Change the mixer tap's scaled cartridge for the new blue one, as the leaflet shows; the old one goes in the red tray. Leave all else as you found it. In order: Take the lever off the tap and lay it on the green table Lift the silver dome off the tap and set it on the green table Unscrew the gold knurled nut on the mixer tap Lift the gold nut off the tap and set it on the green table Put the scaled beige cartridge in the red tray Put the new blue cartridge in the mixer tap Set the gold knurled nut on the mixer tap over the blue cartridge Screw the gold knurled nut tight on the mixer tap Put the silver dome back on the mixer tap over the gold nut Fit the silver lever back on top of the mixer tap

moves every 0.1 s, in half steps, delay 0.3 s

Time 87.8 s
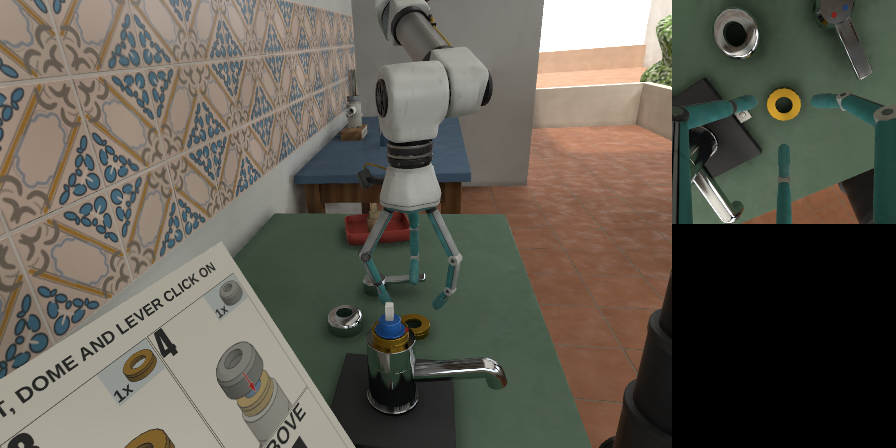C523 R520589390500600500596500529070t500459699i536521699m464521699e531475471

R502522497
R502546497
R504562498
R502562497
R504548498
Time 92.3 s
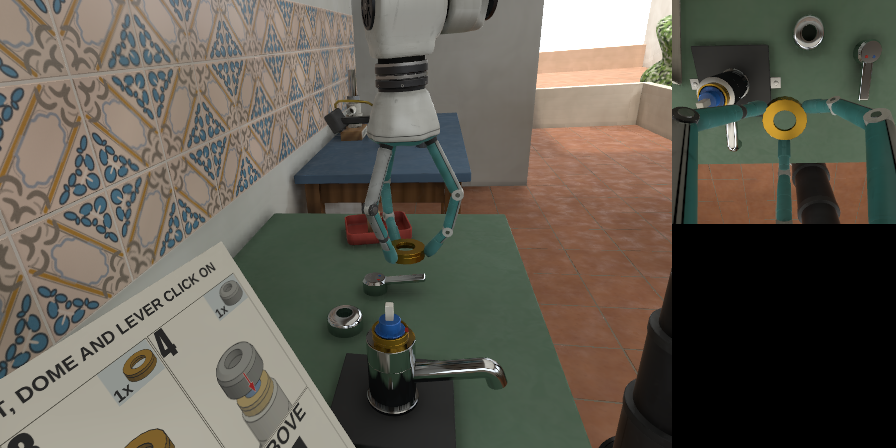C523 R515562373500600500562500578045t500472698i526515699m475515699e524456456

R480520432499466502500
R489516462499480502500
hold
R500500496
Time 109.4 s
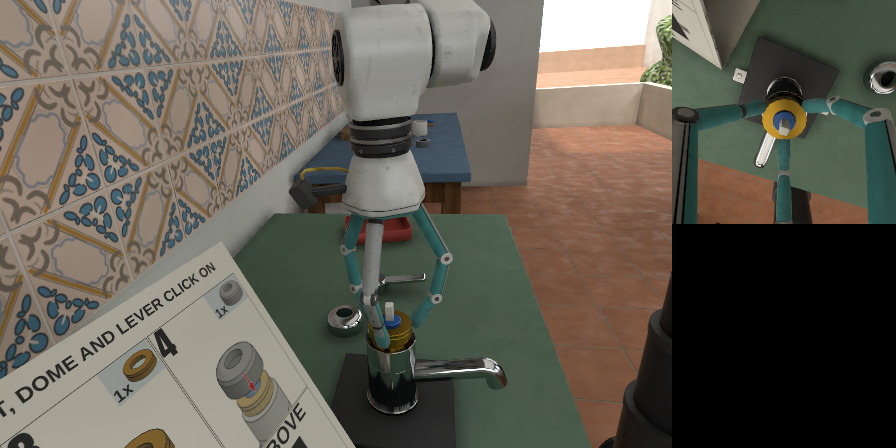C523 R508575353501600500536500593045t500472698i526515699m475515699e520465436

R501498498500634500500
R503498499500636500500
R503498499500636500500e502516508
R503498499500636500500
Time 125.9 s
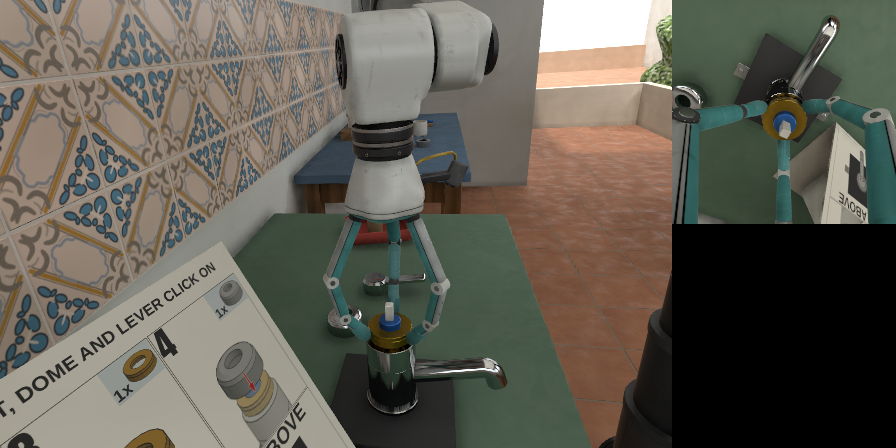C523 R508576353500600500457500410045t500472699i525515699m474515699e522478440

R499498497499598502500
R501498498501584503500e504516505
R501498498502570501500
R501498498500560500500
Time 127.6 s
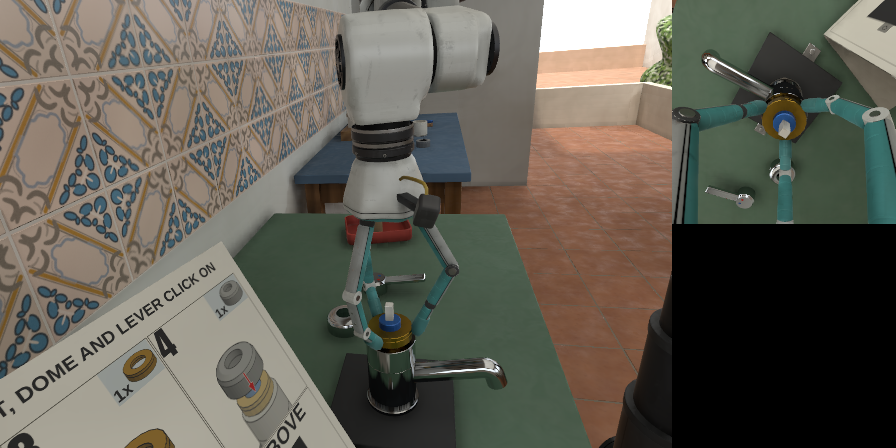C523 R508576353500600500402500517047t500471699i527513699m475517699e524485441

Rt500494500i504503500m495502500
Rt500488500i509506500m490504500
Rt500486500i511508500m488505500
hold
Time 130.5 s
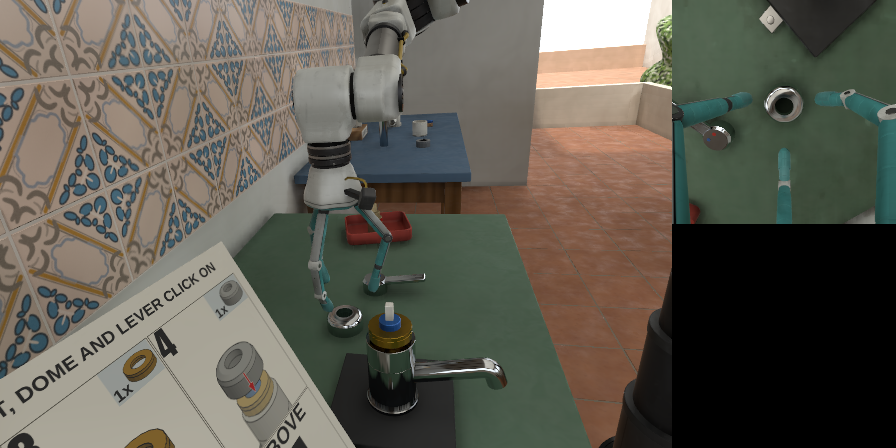C523 R494589395500600500400500493081t500453699i541523699m459524699e533485472

R503548495
R505564496
R502560497
R501548498e500518488
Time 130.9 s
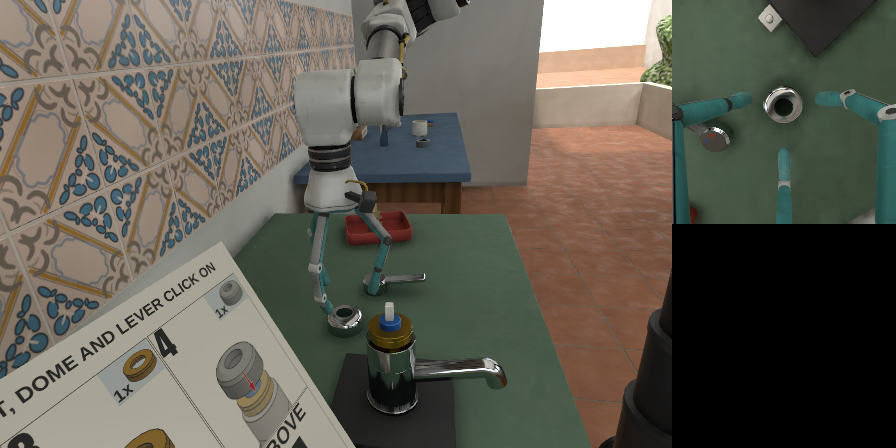C523 R494593395500600500400500493081t500453699i541523699m459524699e534488471

R501532498e499512490
R501516498
hold
R503500499
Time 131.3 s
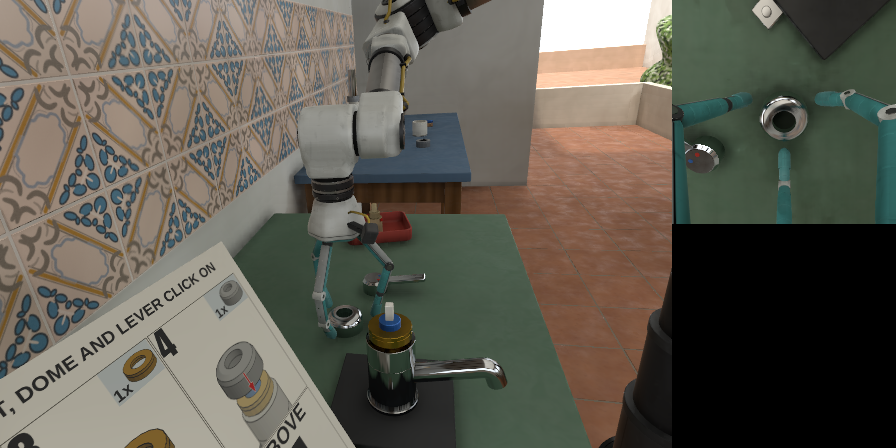C523 R494602394500600500400500493081t500453699i541523699m459524699e534492468

hold
hold
Rt500506500i495498500m505497500
Rt500511500i490495500m509494500
Rt500512500i490494500m510494500
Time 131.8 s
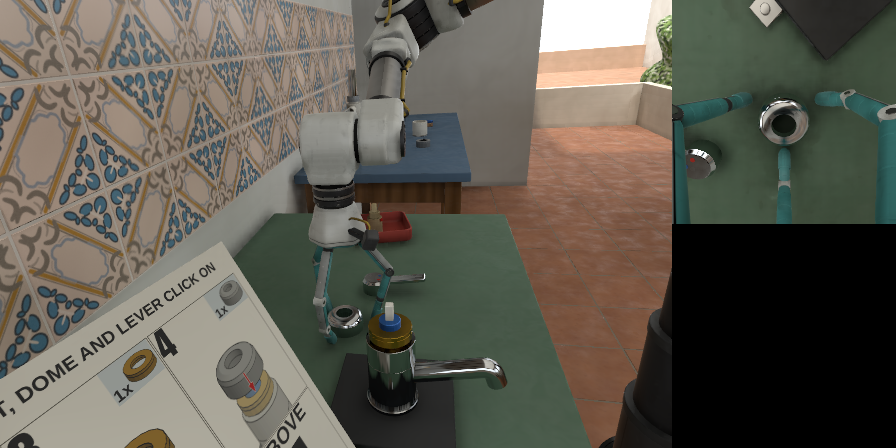C523 R494603395500600500400500493081t500453699i541523699m459524699e534492468

Rt500511500i490494500m510494500
Rt500503500i496498500m504497500
Rt500507499i490494498m510494498
Rt500514497i482490495m518489495
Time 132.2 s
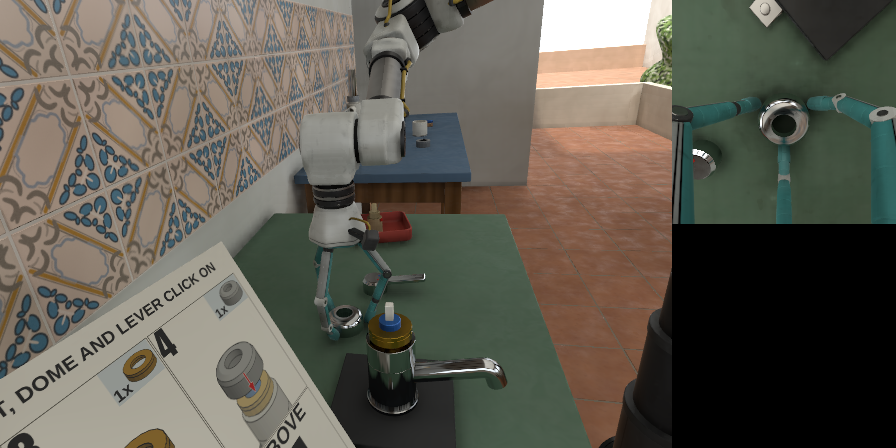C523 R494603395500600500400500493056t500466699i530517699m469518699e534492468

Rt500516496i480488494m521488494
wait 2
R501496498i480488494
R501492498
R501486498
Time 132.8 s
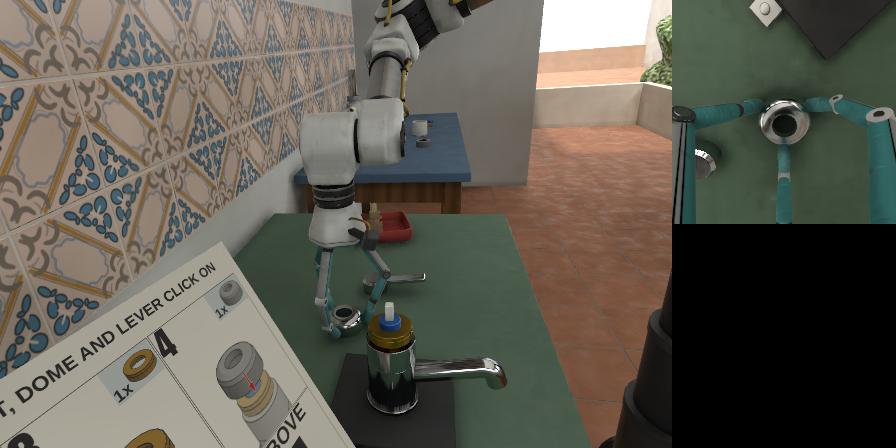C523 R494603395500600500400500493053t500468699i529517699m471517699e534492468

R504478498
R504470498
R504460498
R503462499
hold
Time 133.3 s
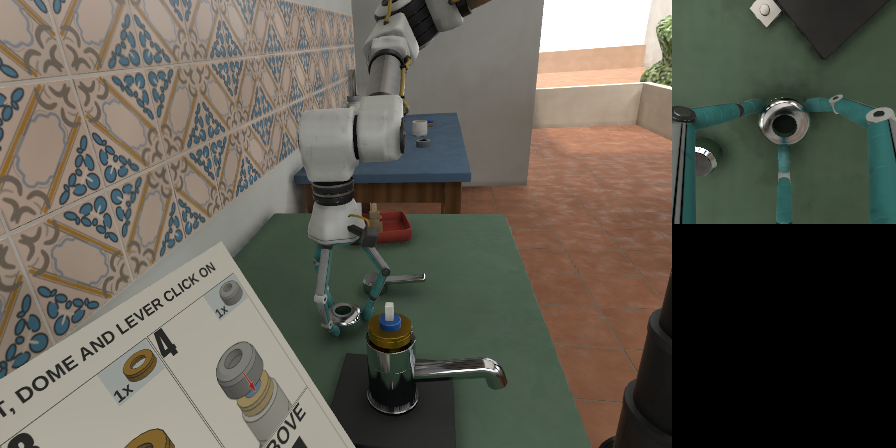C523 R494601394500600500400500493053t500468699i529517699m471517699e534491469

R501488498
hold
hold
hold
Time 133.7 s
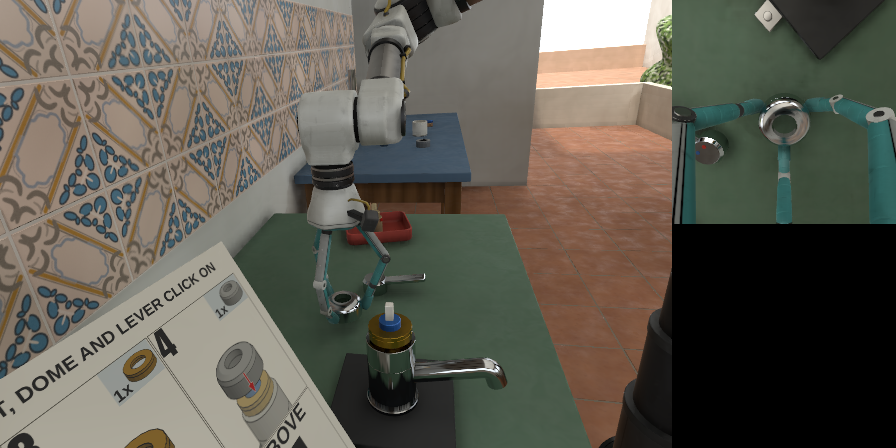C523 R494596394500600500400500493053t500468699i529517699m471517699e534489470

R504470498502498501500
R503442495502494501500
R505408489500486500500e492452512
R509392479501478498500
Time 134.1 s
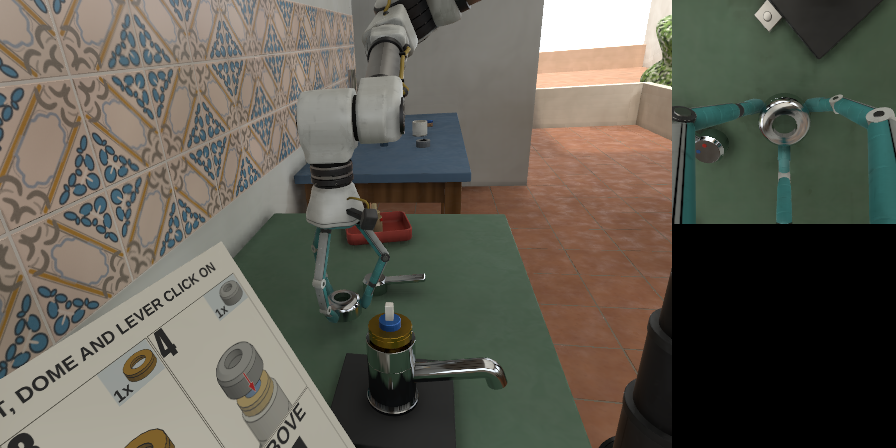C523 R494595394500600500400500493053t500468699i529517699m471517699e534488471

R515384462501472498500
R520388446501470498500
R527400429500470500500
R532416414500470500500e472464451
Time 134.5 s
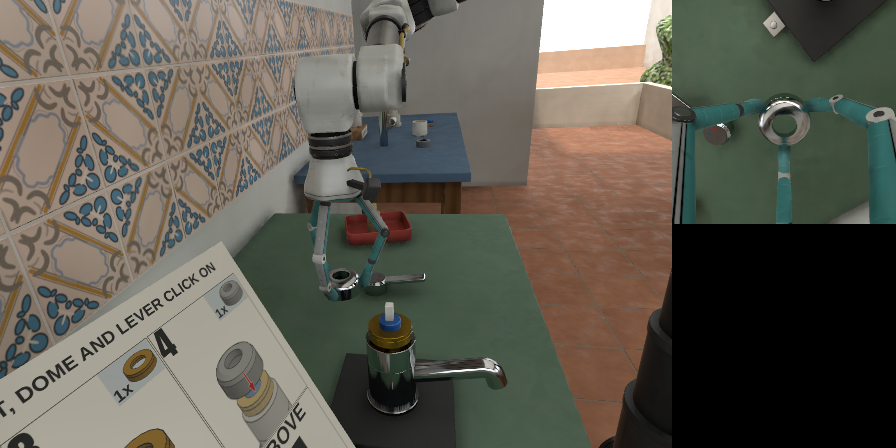C523 R494580392500600500401500484053t500468699i529517699m471517699e532480472

R535438399500470500500e469470434
R537458388501470498500
R540482383501470498500
R541500386500470500500
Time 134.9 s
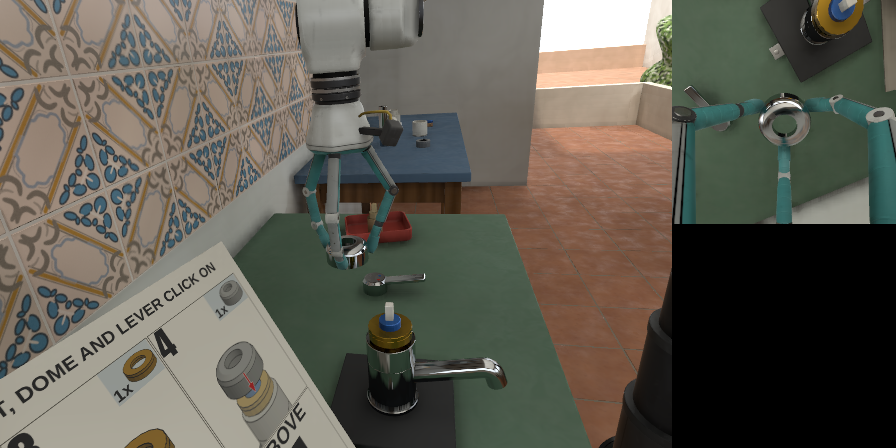C523 R499564380499600500406499467053t500468699i529517699m471517699e527473464

R534512403500476500500
R527516425500482500500
R517514456
hold
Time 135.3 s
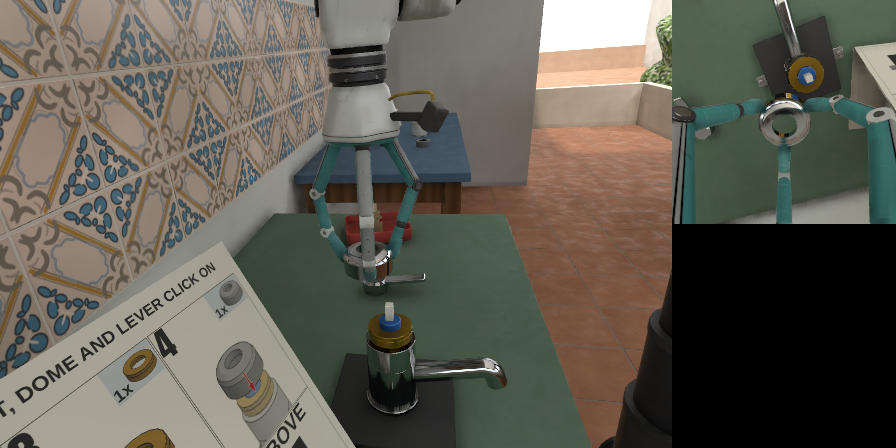C523 R505561360500600500413500450053t500468699i529517699m471517699e522474447

R503500495497498501500
hold
hold
R507504497
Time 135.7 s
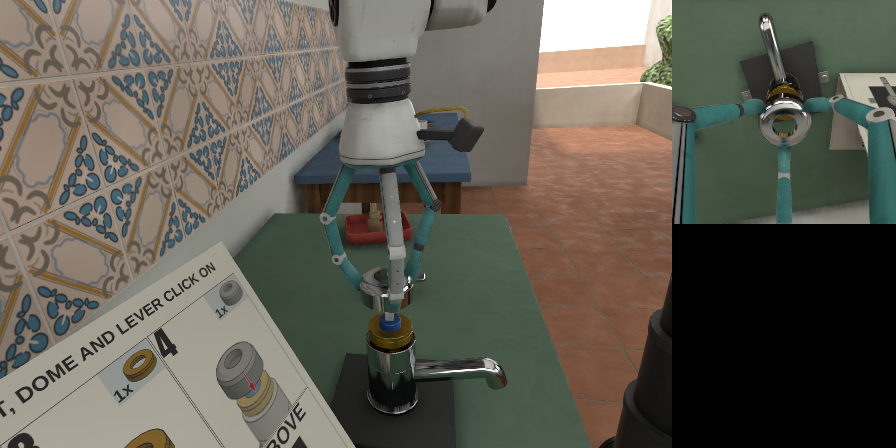C523 R508563353500600500417500445053t500468699i529517699m471517699e522475442

R508514498e499502497
R508526498502500501500t500514497m521489494
R504532498
R504534498
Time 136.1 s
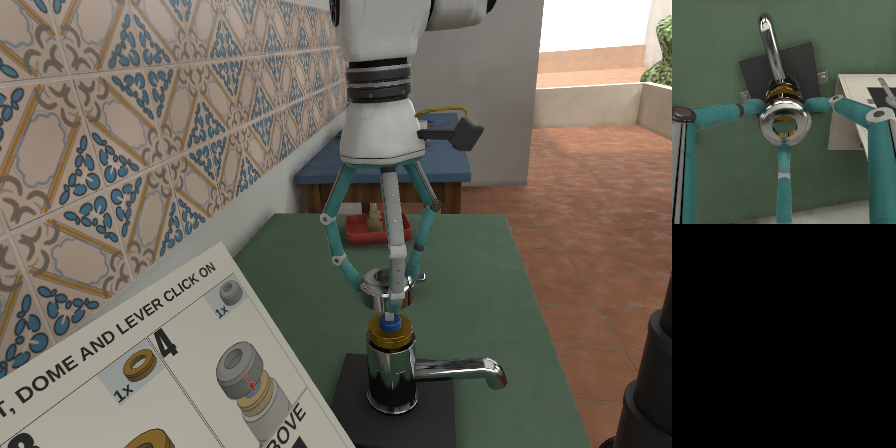C523 R508564353500600499417500444053t500468699i529517699m471517699e522476443

R501532498
R503528499
R503522499
R501518498
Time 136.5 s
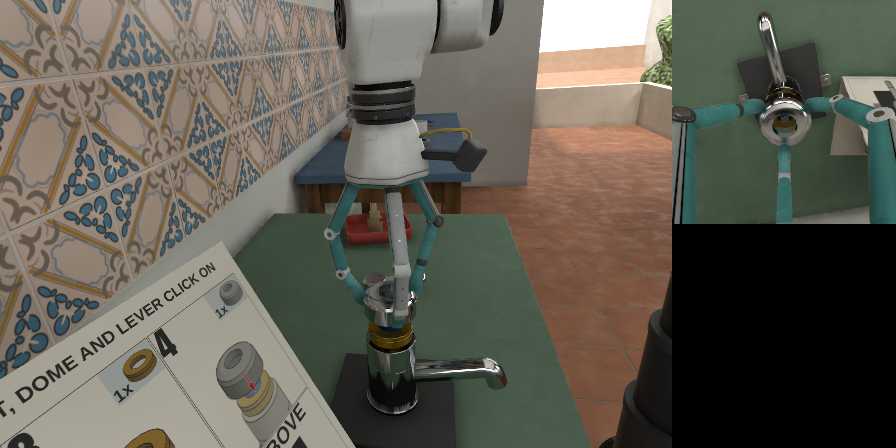C523 R509569353500600500417500444053t500468699i529517699m471517699e522478442

R501518498
R503518499
R504516498
R504512498
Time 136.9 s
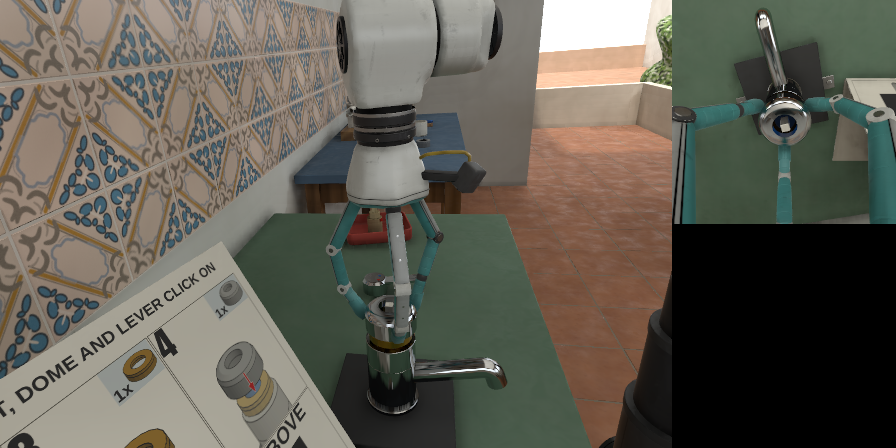C523 R508574353500600500417500444053t500468699i529517699m471517699e523481441

R504512498
R504510498
R503508499
R503508499
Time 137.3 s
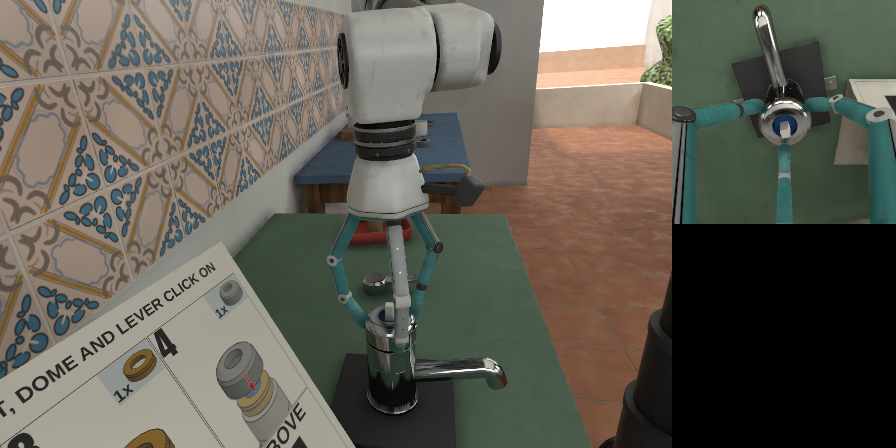C523 R509577353500600500417500444053t500468699i529517699m471518699e523482441

R504508498
hold
hold
R504502498
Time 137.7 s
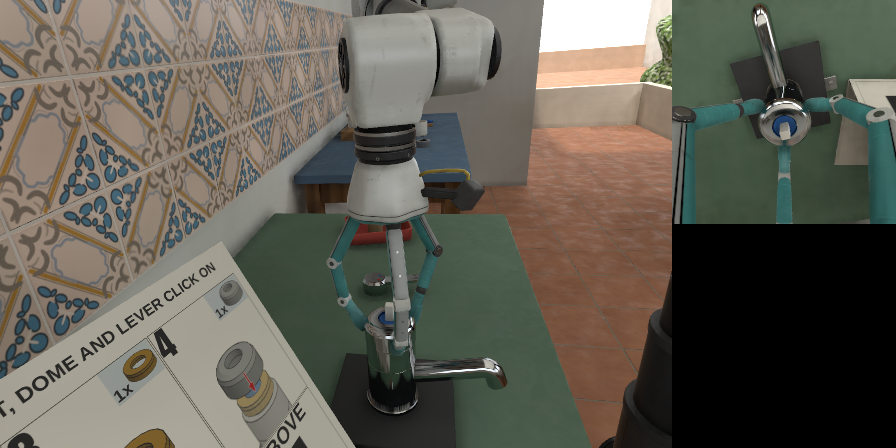C523 R508577353499600500417499444053t500468699i528516699m471517699e523483441

R504498498
R504496498
R504494498
hold
R504494498
hold
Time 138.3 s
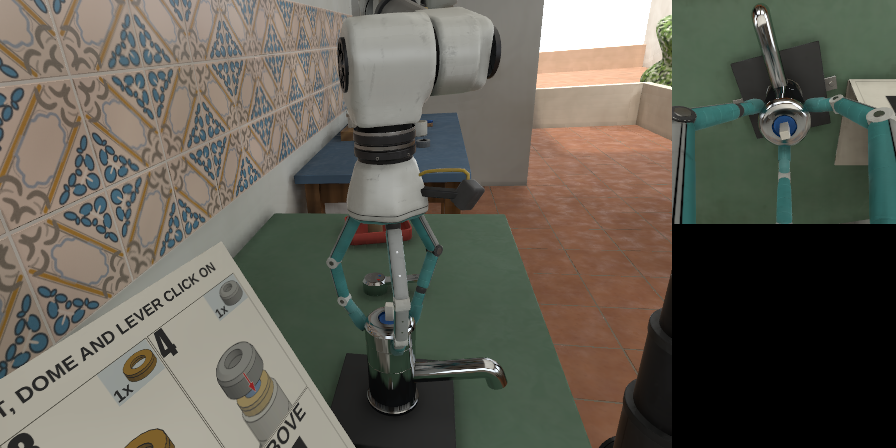C523 R508577353500600500417500444053t500468699i528517699m471517699e523483441

hold
Rt500507499i490494498m511494498
Rt500501500i500500501m500500501
Rt500499500i501500500m499500500
Rt500498500i501500500m499500500
Rt500498500i502501499m499501499
Rt500498499m499501499
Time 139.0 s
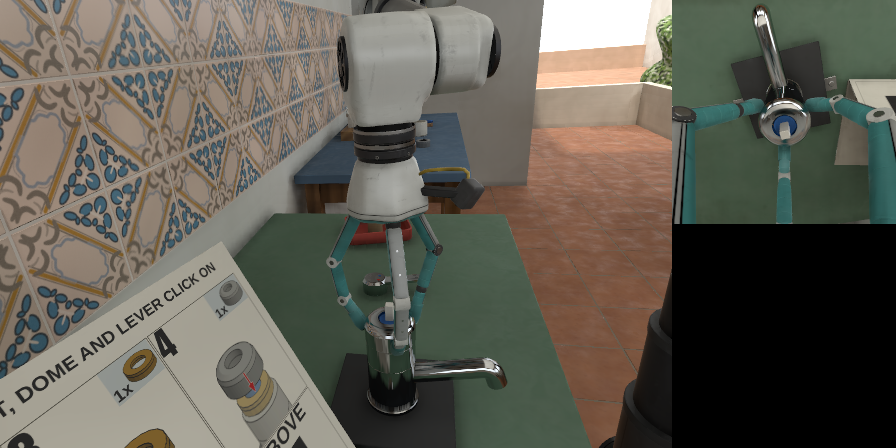C523 R508577353500600500417500444056t500467699i530518700m469518700e523482441

R503498499t500492500i507504500m494504499
Rt500490500i508505500m492504500
Rt500492501i507504501
hold
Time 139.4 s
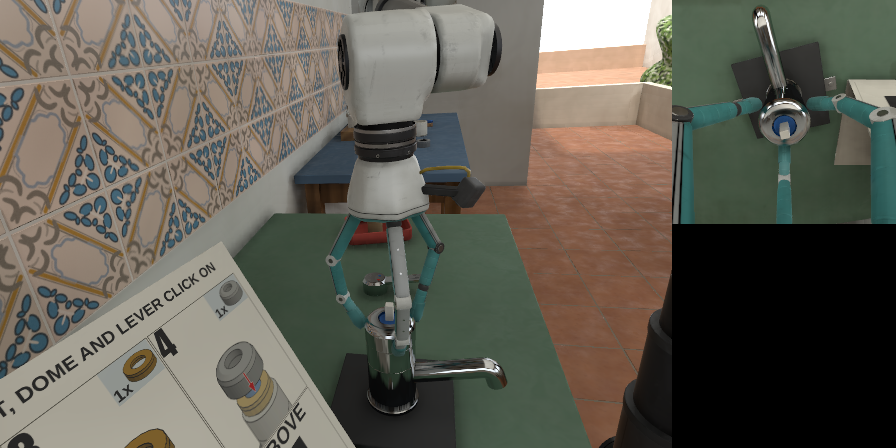C523 R509576353500600500417500444064t500462698i533519699m466520699e523482441

hold
hold
R501482498
R501454498
R502430501e494458513
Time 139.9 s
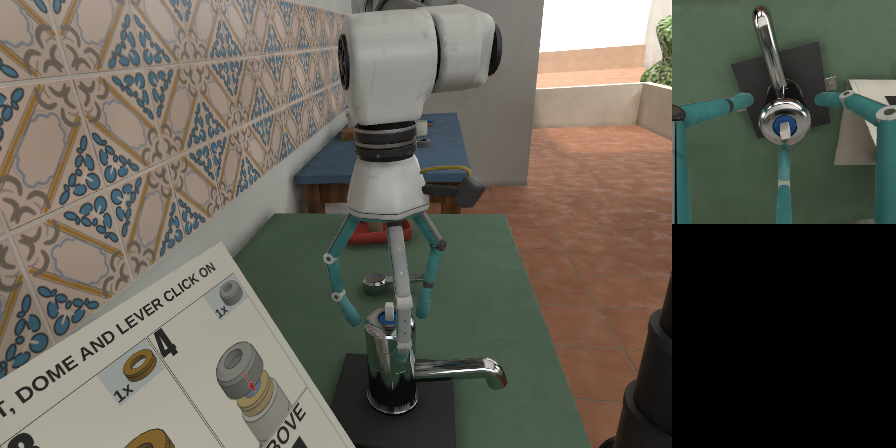C523 R509576353500600500417500444080t500454699i540523700m460523699e523482441

R505422508
R505432529500498500500
R504450560501494498500
R503470595501492498500
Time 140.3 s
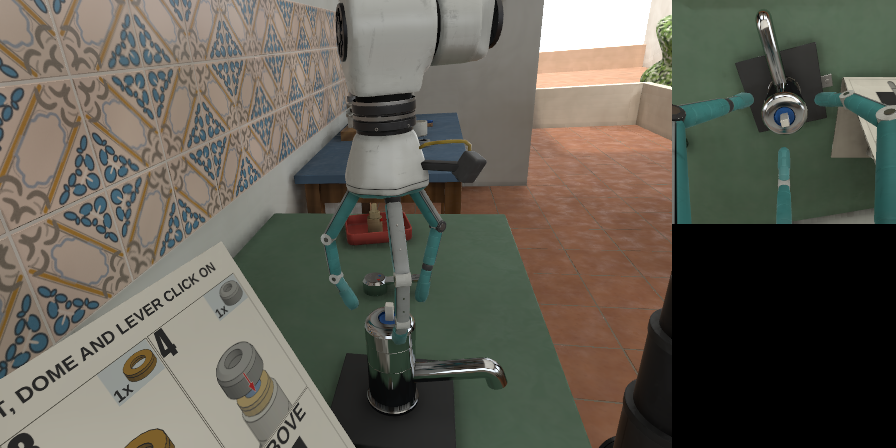C523 R508567354499600500417499444080t500454699i540523700m460523699e522477443

R505490618501490498500
R505504628500488500500e540492619
R506516630500486500500e549496620
R504528629500486500500e555500614
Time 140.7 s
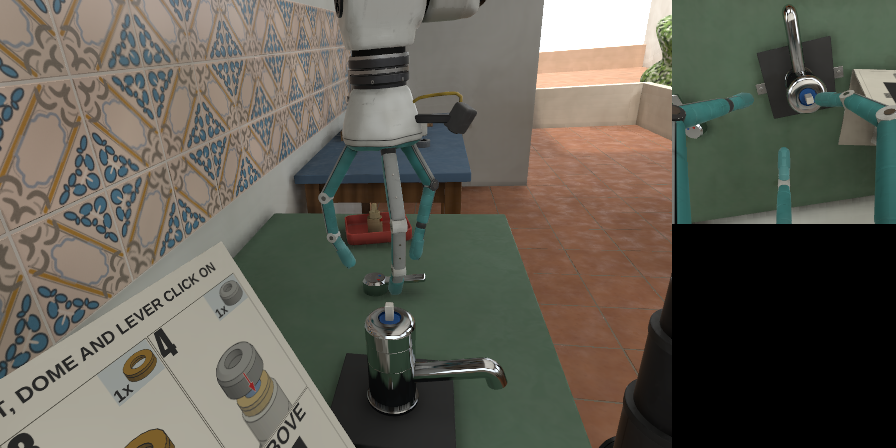C523 R509561368500600500419500441080t500454699i540523700m460523699e525473457

R505538628503488499500e557504604
R506550623503488499500e559510593
R506558616502488501500e562512588
R505570610500486500500
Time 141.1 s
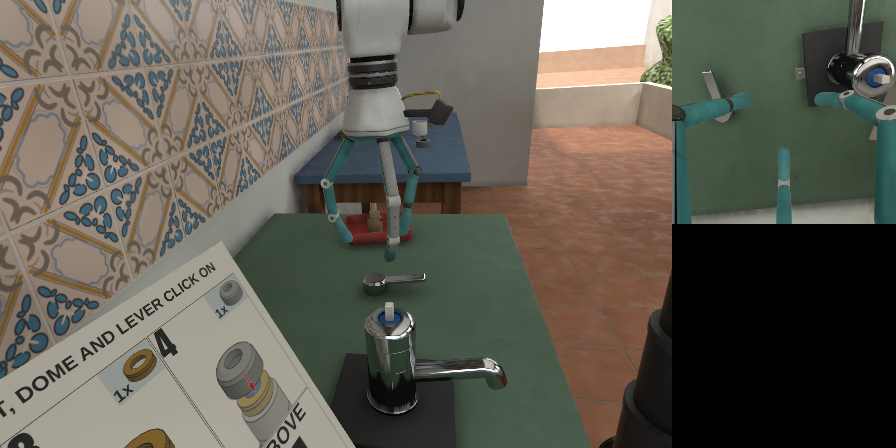C523 R509565391500600499424499435080t500454699i540523700m460523699e533473477

R505578603500486500500
R504580589500488500500
R505572570502492501500
R504552545
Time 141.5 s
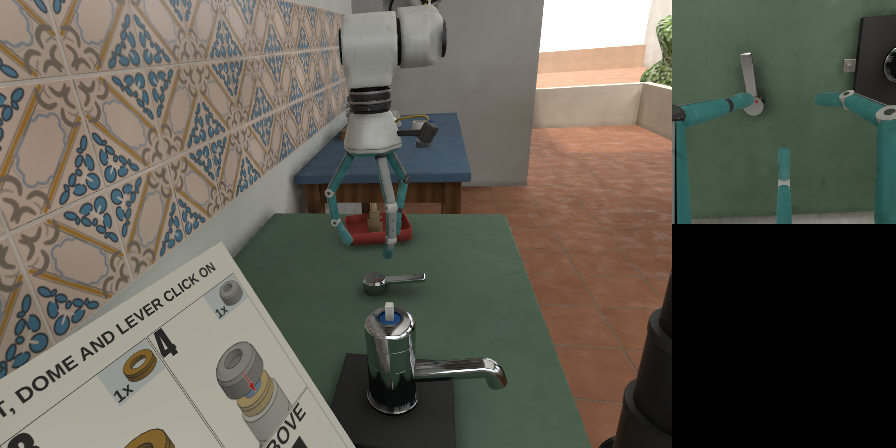C523 R509577411500600499430500429080t500454699i540523700m460523699e544476491

R503528521502498501500
hold
hold
hold
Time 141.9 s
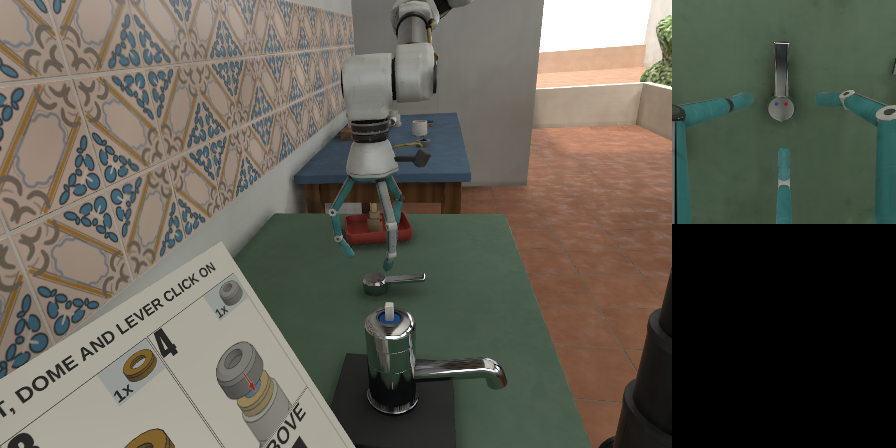C523 R510588421500600500432500426080t500454699i540523700m460523699e549479495

R499522497t500503500i498498499m502499500
R497546498t500505500i496497499m504497500
R496564500t500505500i496497500
R496562500t500504500i496498500m504498500e494524487
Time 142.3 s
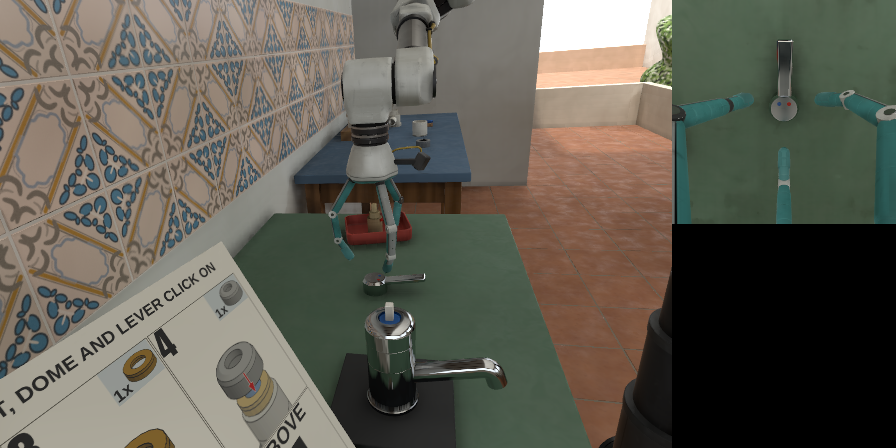C523 R509589421500600500433500426078t500455699i540523700m460523699e548480495

R500550500t500505500i494497500m506497500
R501534498500502500500t500501500i499500500m501500500
R501518498m500500501
Rm499501500
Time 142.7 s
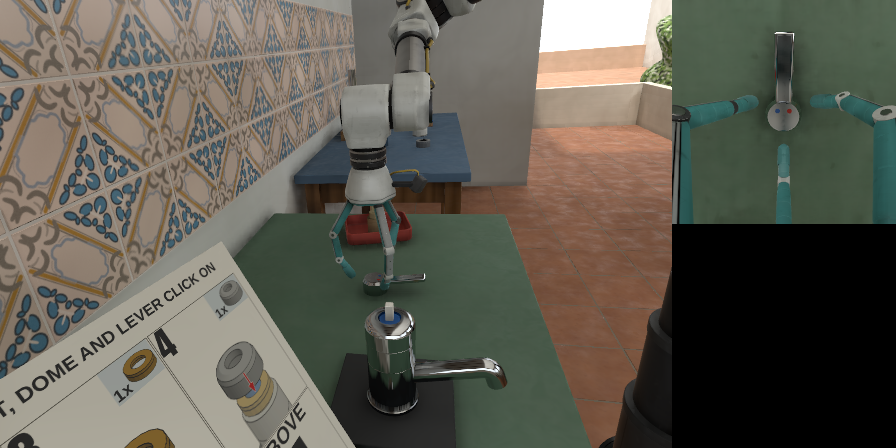C523 R508600421500600500433500426065t500462700i534519699m466520699e547484492

hold
hold
Rt500503500i498499500m502498500
Rt500508500i493496500m507496500
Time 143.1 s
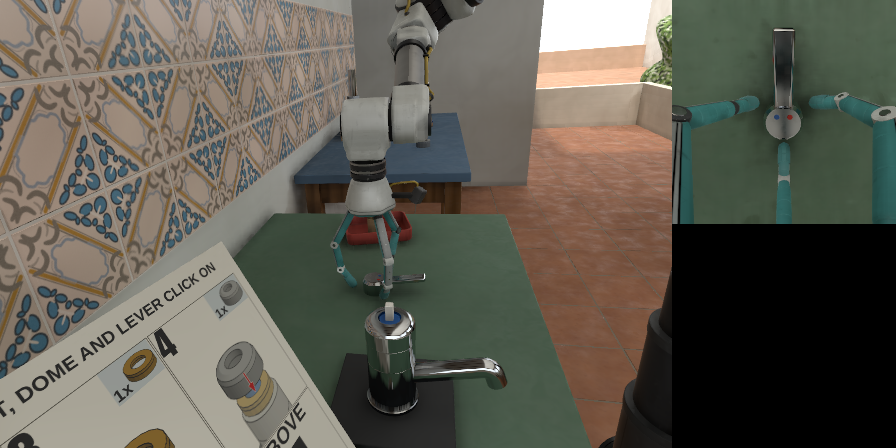C523 R508602421500600500432500427066t500461699i534520699m466520699e547485491

Rt500512500i490494500m510494500
Rt500512500i490494500m510494500
Rt500505500i496498500m504498500
Rt500498500i501500500
Rt500506498i493496498m507496498
Rt500513497i485491496m515491496
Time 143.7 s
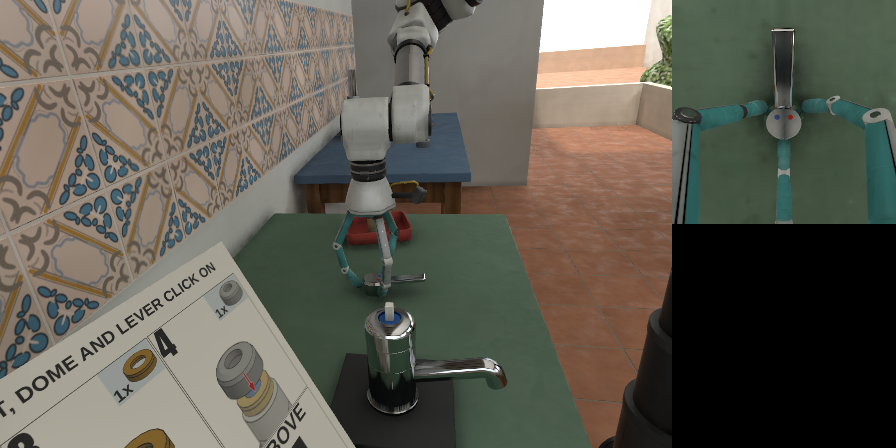C523 R508602421500600500432500427041t500474699i524514699m477514699e547485491

Rt500517496i480489494m520489494
hold
R504496498i481489494m519488494
R504494498t500514496
R503490499
R501482498
R501474498
R501464498
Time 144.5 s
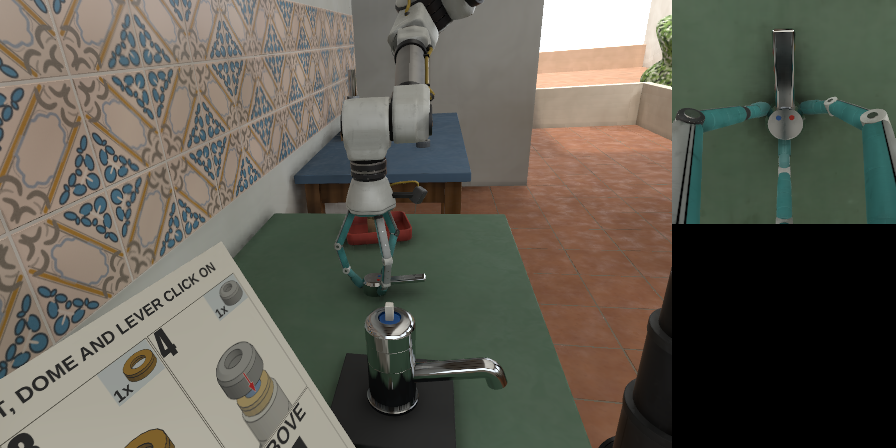C523 R508602421500600500432500427039t500476699i523514699m477514699e547485491

R504458498
R504466498
hold
hold
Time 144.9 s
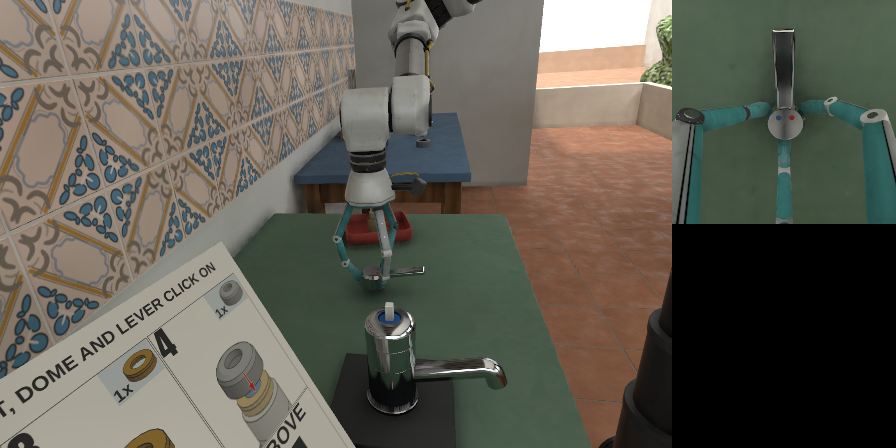C523 R508597421500600500432500427039t500476699i523514699m477514699e547483493

hold
hold
R502466497
R501434491
R501400477e497458508
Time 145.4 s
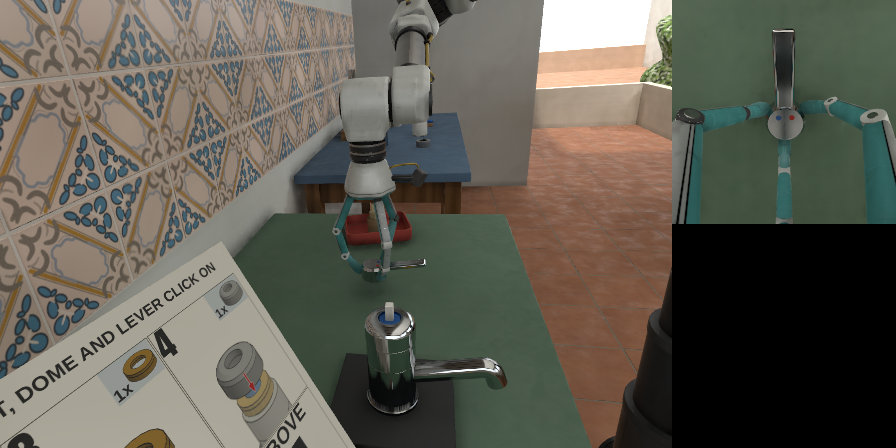C523 R508595421500600500432500427039t500476699i523514699m477514699e548482493

R502384456e487450498
R503384433500498500500i480490494e473456480
R503394411e460464462
R501414391e445472438
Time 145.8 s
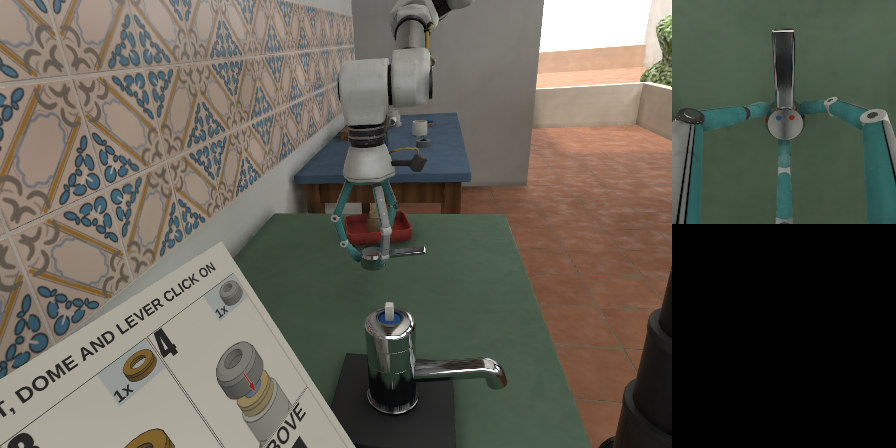C523 R508583419500600500432500427039t500476699i523514699m477514699e547476494

R500430379e437478421
R501448370i481489494m520489493e436488408
R500462364500498500500e438492400
R501476362e442500391
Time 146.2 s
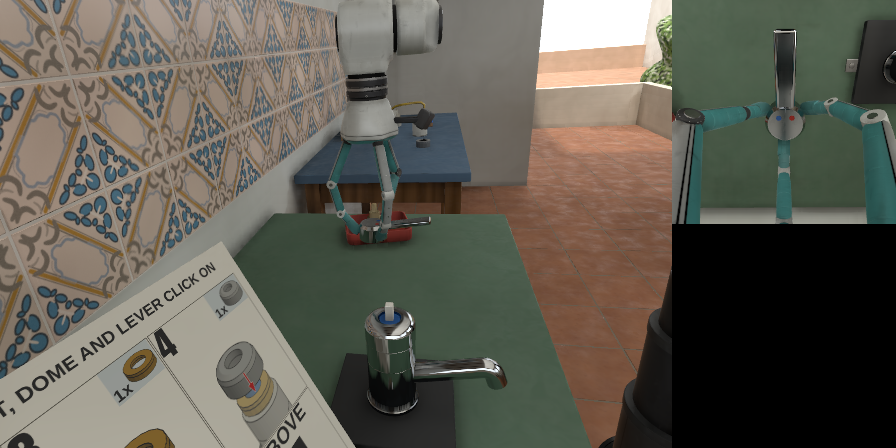C523 R508566403500600500432499426039t500476699i523514699m477513699e538471484

R500486360e448504385
R502498361e456512381
R502506365e465516382
R503512385e475518398
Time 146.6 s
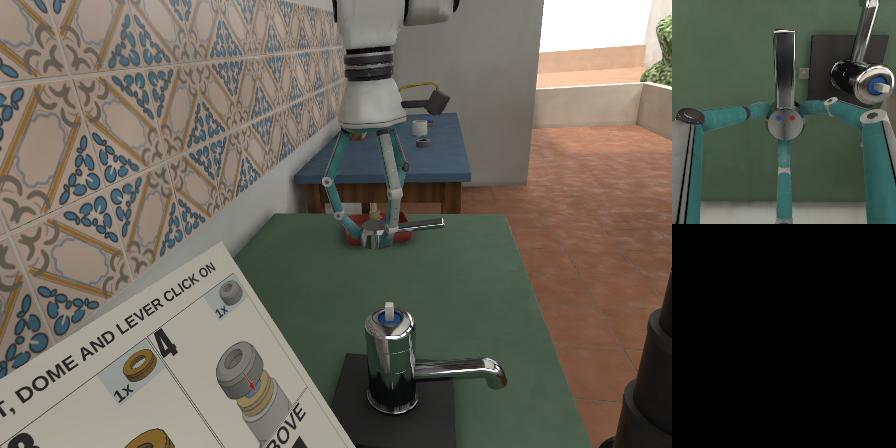C523 R508560380500600500433500426039t500476699i523514699m477514699e527470464

R502512408e485514421
R503508444
hold
hold
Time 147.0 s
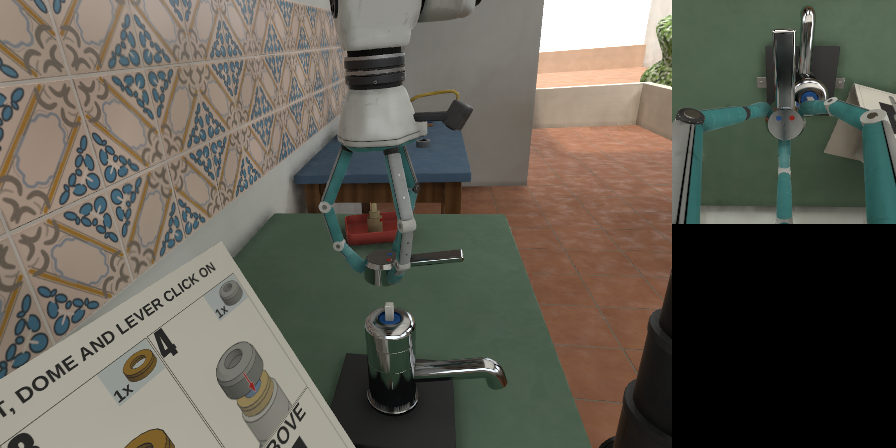C523 R508562358500600501433501426039t500476699i523514699m477514699e522473445

hold
R502502501
R501508503500504500500
R502512501
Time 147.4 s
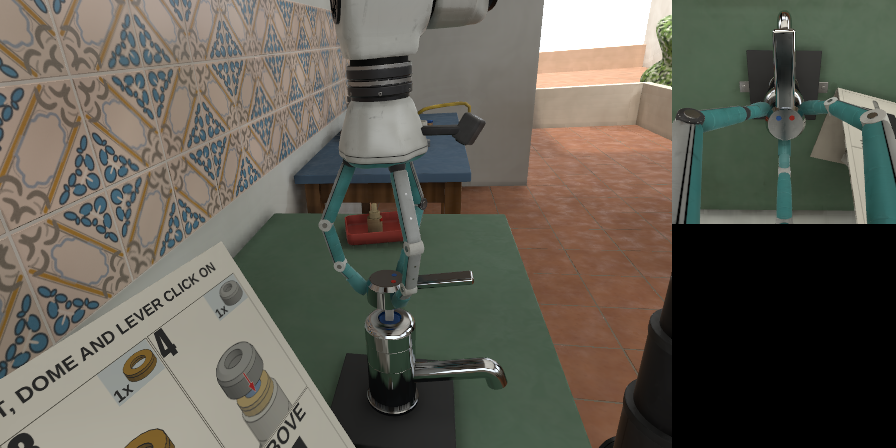C523 R508563353500600500433500426039t500476699i523514699m477514699e522473442

R502512501
R503510499
R504510498
R504512498
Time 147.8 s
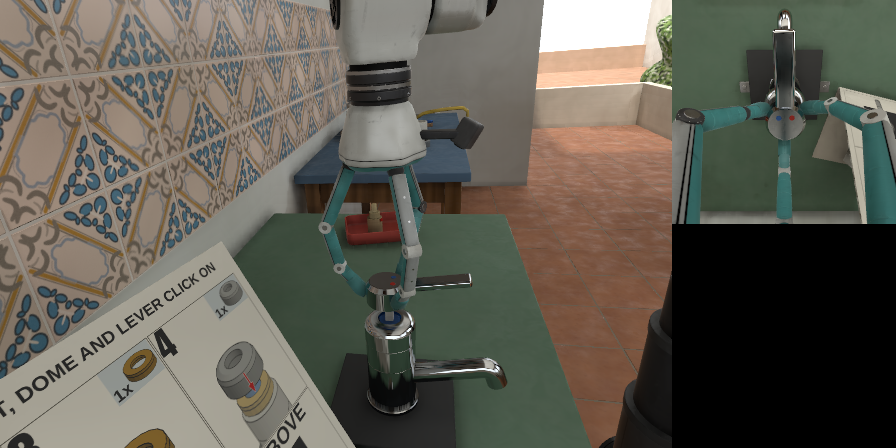C523 R508564354500600500432500427039t500476699i523514699m477514699e522474443

R504516498
Ri480490494m520490494
hold
hold
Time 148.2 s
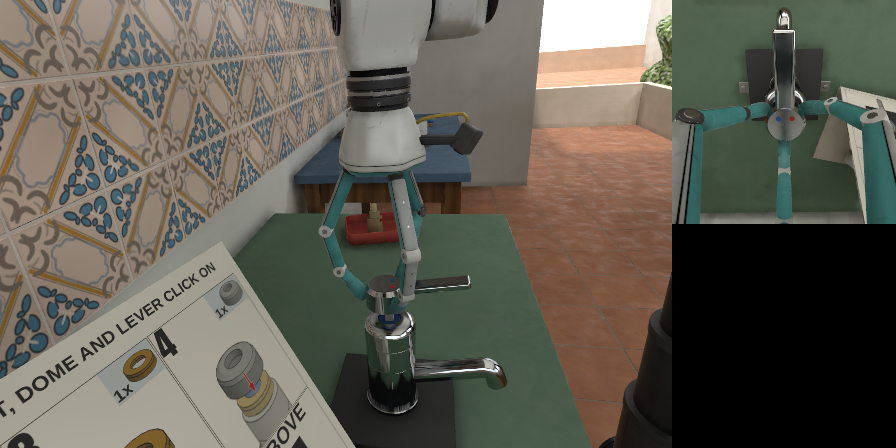C523 R507565354500600500432499427039t500476699i523514699m477514699e522475442

R506498499
R506486499
R504484498
hold
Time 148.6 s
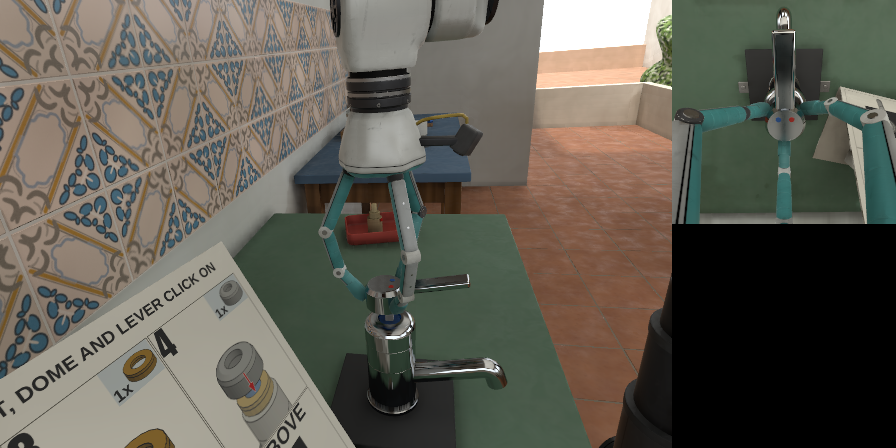C523 R508565354500600500432500427039t500476699i523514699m477514699e522475442

hold
R503494499
hold
hold
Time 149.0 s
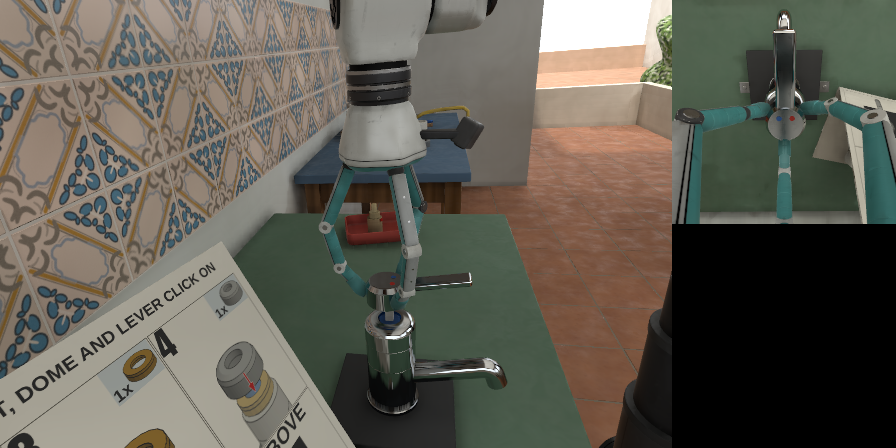C523 R508564353500600500432500427039t500476699i523514699m477514699e522474443

hold
R501500498500498500500
R500504500
R500508500
R503508499
R504510498
